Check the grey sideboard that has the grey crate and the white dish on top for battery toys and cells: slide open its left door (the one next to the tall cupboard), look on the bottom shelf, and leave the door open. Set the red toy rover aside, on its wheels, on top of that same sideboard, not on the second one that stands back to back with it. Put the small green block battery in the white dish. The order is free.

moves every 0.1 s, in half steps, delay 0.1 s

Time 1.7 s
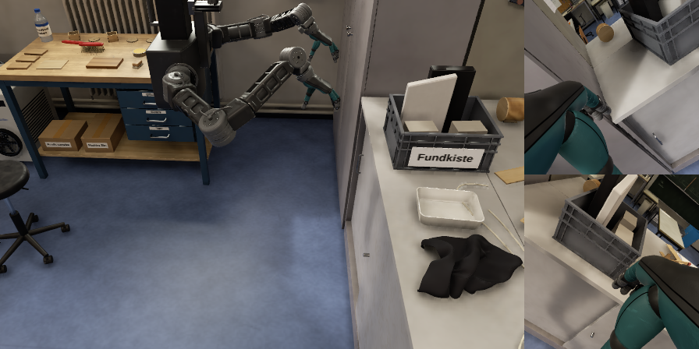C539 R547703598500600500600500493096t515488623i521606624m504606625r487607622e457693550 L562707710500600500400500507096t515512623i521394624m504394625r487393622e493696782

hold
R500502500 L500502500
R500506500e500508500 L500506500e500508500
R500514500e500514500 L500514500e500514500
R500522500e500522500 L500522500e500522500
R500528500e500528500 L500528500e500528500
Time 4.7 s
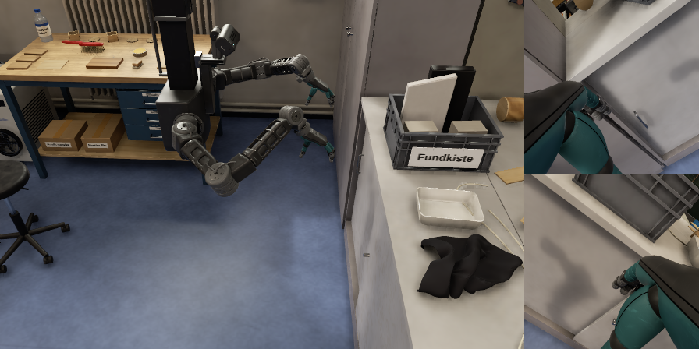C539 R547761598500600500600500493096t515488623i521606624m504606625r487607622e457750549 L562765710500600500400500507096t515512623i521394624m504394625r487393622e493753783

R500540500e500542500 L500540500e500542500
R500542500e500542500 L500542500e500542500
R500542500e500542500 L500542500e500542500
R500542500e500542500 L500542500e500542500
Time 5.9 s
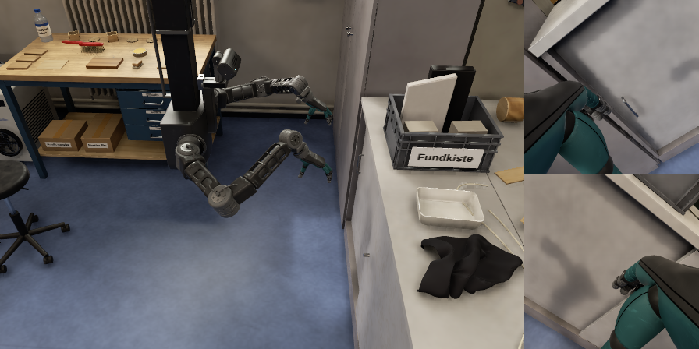C539 R548787598500600500600500493096t515488623i521606624m504606625r487607622e457777549 L562791710500600500400500507096t515512623i521394624m504394625r487393622e493780782

R500532500e502536501 L500532500e501536498
R500522500e504530502 L500522500e501528498
R500516500e502520501 L500516500e500518500
Re500510500 Le500510500
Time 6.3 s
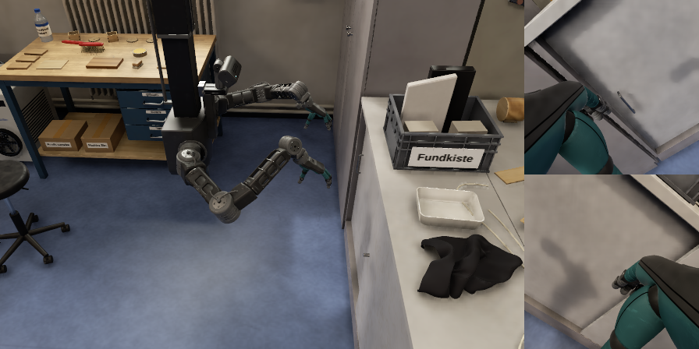C539 R547794598500600500600500493096t515488623i521606624m504606625r487607622e457785550 L562798710500600500400500507096t515512623i521394624m504394625r487393622e493788782

hold
L500502500
hold
hold
R500502500
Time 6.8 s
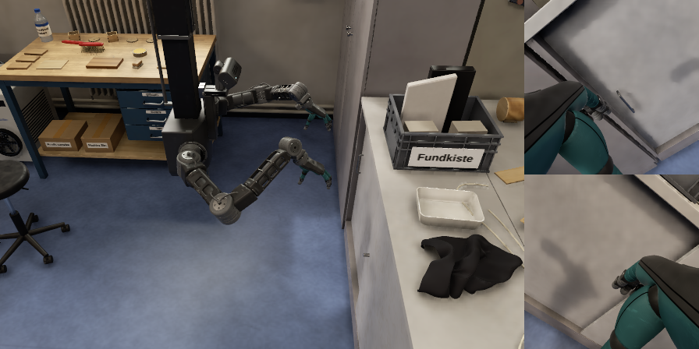C539 R547795598500600500600500493096t515488623i521606624m504606625r487607622e457786550 L562799710500600500400500507096t515512623i521394624m504394625r487393622e493789782

L502502501498498499500
L504506500496496498500
L507510499494492494500t500497501i500502501m500501500r500502500
L509516500491488491500t500492502i500504501m500502500
L513520501488484489500t500497501i500502501m500501500r500504500
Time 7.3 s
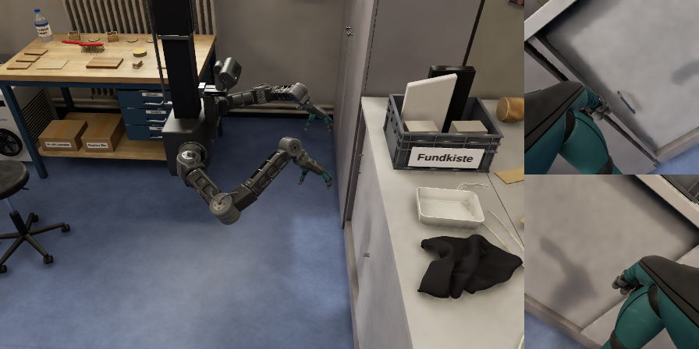C539 R547795598500600500600500493096t515488623i521606624m504606625r487607622e457786550 L563800710502600498400502504096t515512623i521395624m504394625r487394622e493790783

L518526501484480487500t500488503i500507502m500506501
L521528500483478486500t500499500i500502500m500501500r500504500
L519528499483476486500t500494501i500504501m500501500r500502500
L519526499484476484500t500504499i500499500r500503500
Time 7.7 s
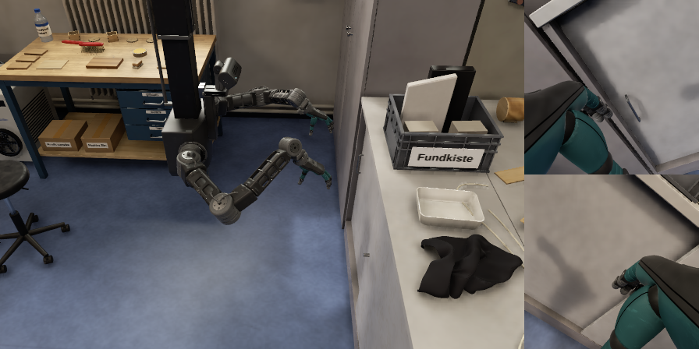C539 R547795598500600500600500493096t515488623i521606624m504606625r487607622e457786550 L567805710512599488401511490087t515502626i521401626m504398626r488398622e491795785

L518526501484476484500t500495501i500504501m500504500
L519528499484478484500t500500499i500502499r500504500
L520528497483478486500m500504500
L521526495483478486500i500500499m500504500r500504500
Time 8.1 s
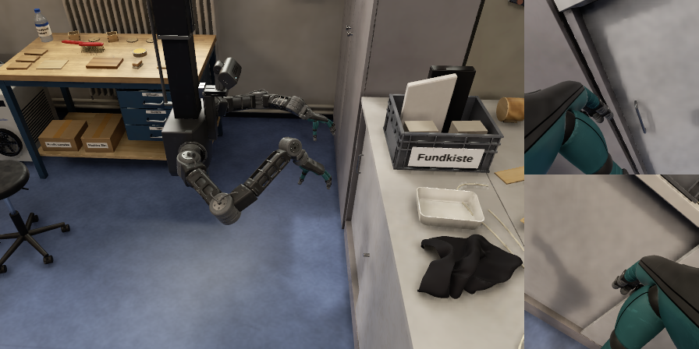C539 R547795598500600500600500493096t515488623i521606624m504606625r487607622e457786550 L572810709525594479406519471083t515500626i521404627m504400626r488401622e490800785

L522526498484476484500t500500499i500502500m500504500e497522496
L522528498482476483500t500497500i500505500m500505500r500504500e498522495
L520528497482478483500t500499500i500501500m500501500
L519528499483478486500t500489501i500505501m500503500r500504500
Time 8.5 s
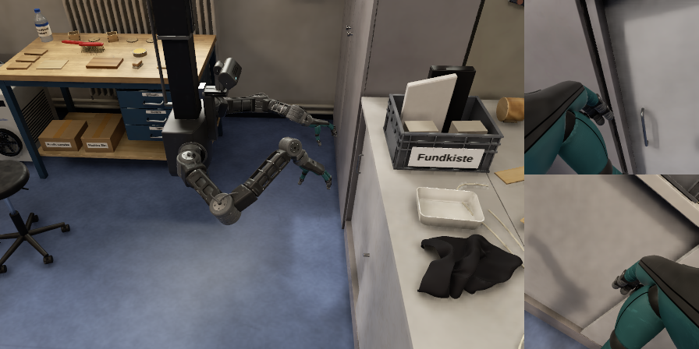C539 R547795598500600500600500493096t515488623i521606624m504606625r487607622e458786550 L577816708540588473415524453080t515501624i521406626m504405625r488406621e489805784

L520530497483476486500t500496500i500503500m500504500
L523530496484476484500m500505500r500504500
L521530495484476484500t500500499m500505500
L518530496484478484500t500498500i500503500m500505500r500504500
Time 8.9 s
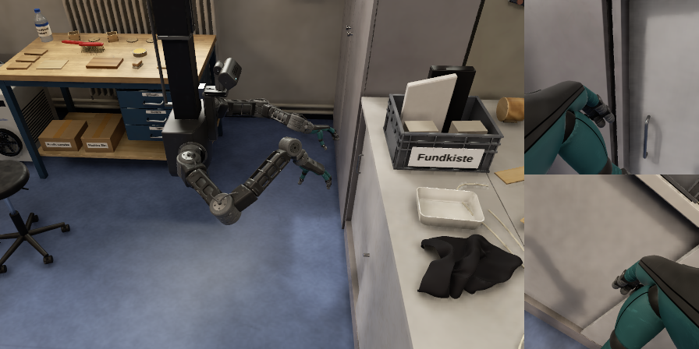C539 R547795598500600500600500493096t515488623i521606624m504606625r487607622e458786550 L582821708554579470427525437070t515495625i521411626m504409625r488410621e489811781

L518532496483478486500t500497500i500504500
L518530496483476486500t500496500m500504500r500504500
L521530495484476484500i500503500e503524470
L521530495484476484500t500496500i500504500m500504500r500504500e504520468
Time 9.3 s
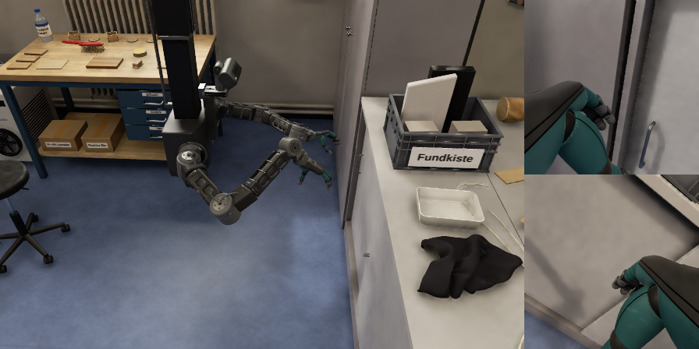C539 R547795598500600500600500493096t515488623i521606624m504606625r487607622e458786550 L586827707566569471442523422063t515492625i521414626m504414626r488414621e489818776

L520530497484478484500
L518528496483478486500t500496500i500504500m500504500r500504500
L521528495483476486500t500496500i500502500m500502500
L522528494484476484500t500487499i500507499m500504499r500504500
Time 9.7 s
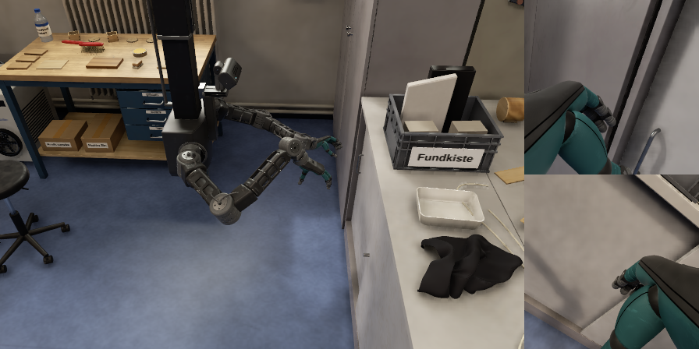C539 R547795598500600500600500493096t515488623i521606624m504606625r487607622e458786550 L591833706578558475458519411055t515488625i521418626m504419626r488418621e490823769

L522528494484476484500t500498500i500502500m500502500
L522528494483476486500t500490498i500507499m500505499r500504500
L523528495483476486500t500502500i500502500m500503500
L523528496484478484500t500495500i500503500m500501500r500503500
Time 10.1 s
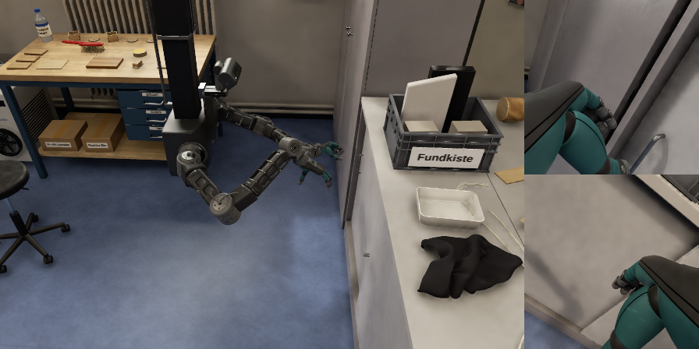C539 R547795598500600500600500493096t515488623i521606624m504606625r487607622e458786550 L596839705587546483476510404043t515481624i521423625m504422625r488422622e490827758

L518526496487482486500t500502501m500502501
L514520496490486490500t500497500i500502500m500501500r500502500
L508514498492490493500t500502500i500501500m500503500
L504508500495494497500
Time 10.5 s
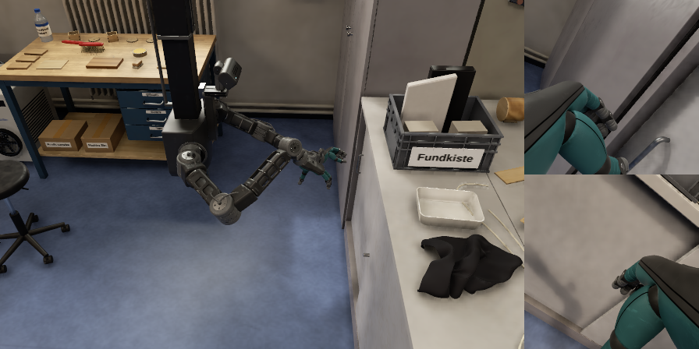C539 R547795598500600500600500493096t515488623i521606624m504606625r487607622e458786550 L600843705593536491490502401038t515478624i521426625m504425625r488425622e491829748

Lm500501500
hold
hold
L501500503
L502500505500498500500 B500500499
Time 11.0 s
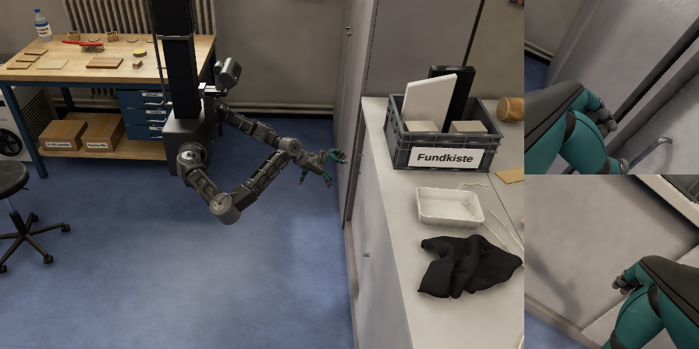C539 R547795598500600500600500493096t515488623i521606624m504606625r487607622e458786550 L601844705594534493492500400038t515480624i521427625m504427625r488426622e491829746

L500500509 B500500497
L498500512500498500500e502496513 B500500495
L497500519500498500500 B500500493
L496500523500496500500 B500500491
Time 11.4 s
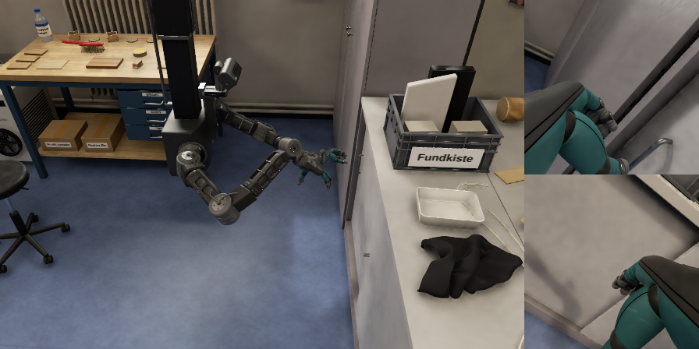C539 R547795597500600500600500492096t515488623i521606624m504606625r487607622e456786549 L601845705594535493493500400038t515480624i521427625m504427625r488426622e492828747

L497500526500496500500 B500500490
L495500529500496500500 B500500489
L495500534500494500500 B500500487
L495502538500494500500 B500500485
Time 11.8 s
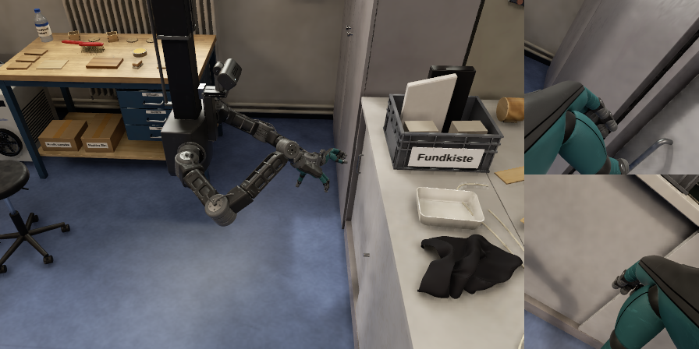C539 R544795593500600500599500489096t515488623i521606624m504606625r487607622e453786548 L601844705594534493493500400038t515480624i521427625m504427625r488426622e493829748

L495500543500494500500 B500500484
L493500546500494500500 B500500483
L491500550500492500500e495500534 B500500482
L492500552500492500500e495498534 B500500481
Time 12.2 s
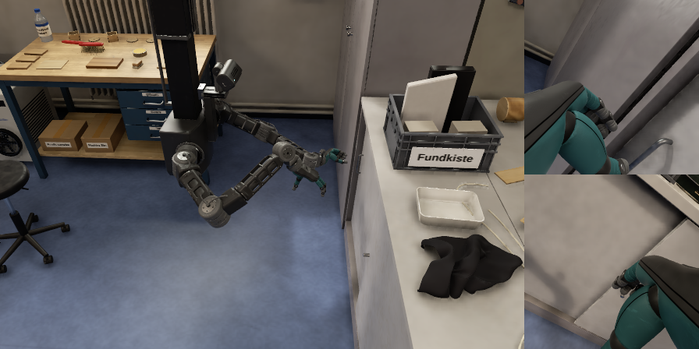C539 R540795587500600500599500484096t515488623i521606624m504606625r487607622e447786546 L601844705594534493492500400038t515480624i521427625m504427625r488426622e495830750

L493498553500492500500e494500536 B500500479
L491502557500490500500e491502536 B500500478
L490500559500490500500 B500500477
L490500560500490500500 B500500477
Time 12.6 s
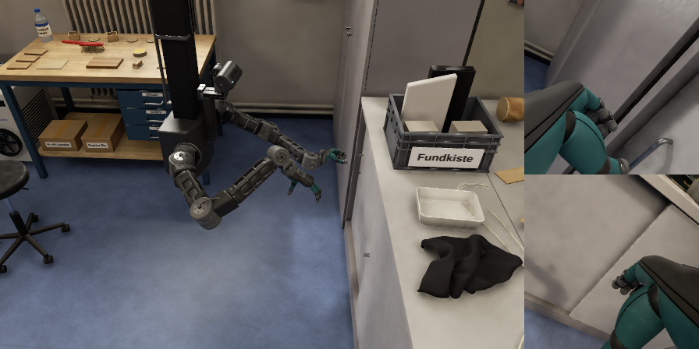C539 R534795579500600500598500479096t515488623i521606624m504606625r487607622e438786544 L601845705594534493493500400038t515480624i521427625m504427625r488426622e498830752

L490500563500490500500 B500500477
L490500563500490500500 B500500476
L489500565500490500500 B500500475
L489502565500490500500e489496544 B500500475
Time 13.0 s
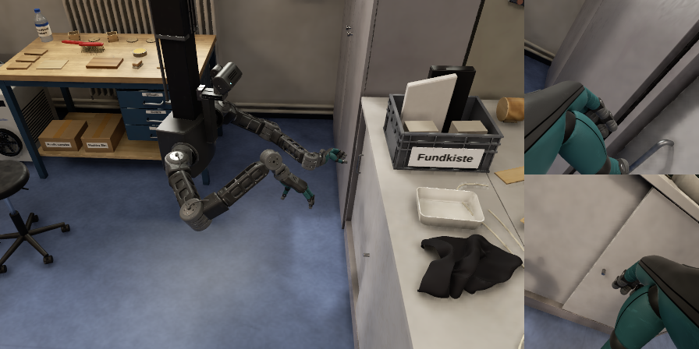C539 R527795571500600500596500472096t515488623i521606624m504606625r487607622e429786542 L601844705594534493493500400038t515480624i521427625m504427625r488426622e500831754

L489500565500490500500e491492545 B500500475
L490500568500490500500 B500500475
L490500568500490500500 B500500475
L489500565500490500500 B500500475
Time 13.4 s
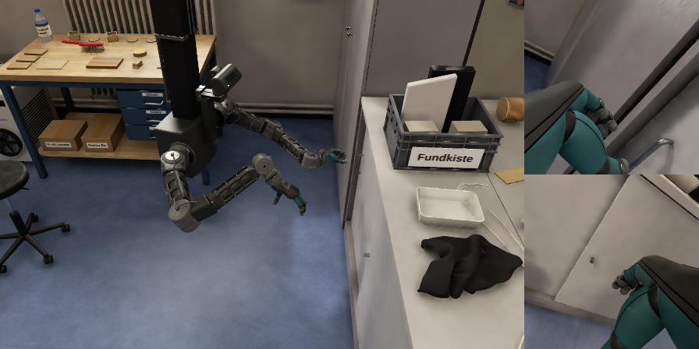C539 R518795562500600500594500465096t515488623i521606624m504606625r487607622e419786541 L601845705594534493493500400038t515480624i521427625m504427625r488426622e504830757

L489500565500490500500 B500500475
L490500563500490500500 B500500475
L491500561502490501500e489490540 B500500476
L491500561500490500500e490488538 B500500477
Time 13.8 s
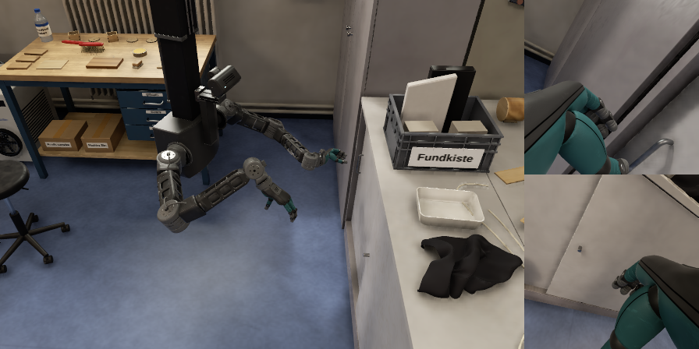C539 R509795554500600500591500458096t515488623i521606624m504606625r487607622e408786541 L601845705594534493492500400038t515480624i521427625m504427625r488426622e506830758

L492500560500490500500e490488538 B500500478
L491500557500492500500 B500500479
L491500554500492500500 B500500479
L491500550500492500500 B500500480
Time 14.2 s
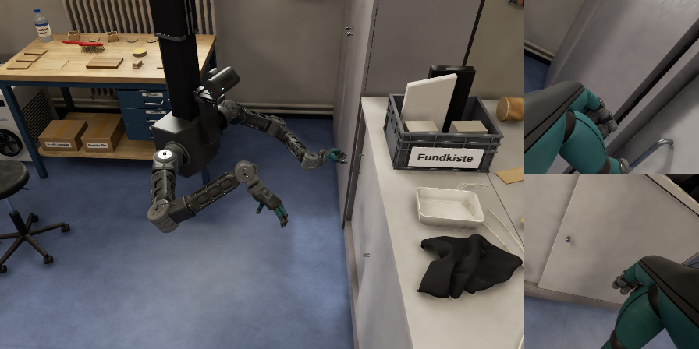C539 R501795548500600500588500452096t515488623i521606624m504606625r487607622e399786541 L601844705594534493493500400038t515480624i521427625m504427625r488426622e510827760

L493500546500492500500 B500500481
L494500545500492500500 B500500483
L495500543500494500500 B500500485
L495500538500494500500 B500500486
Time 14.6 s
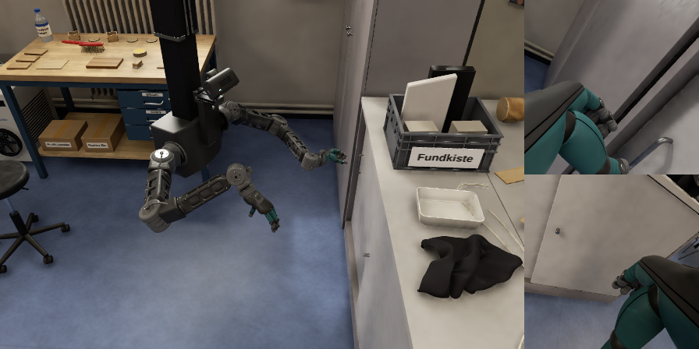C539 R493795543500600500585500447096t515488623i521606624m504606625r487607622e391786542 L601844705594534493493500400038t515480624i521427625m504427625r488426622e512826761

L495500534500494500500 B500500487
L496500528e490502515 B500500488
L497500526500496500500e488504514 B500500490
L497500521e491504511 B500500492
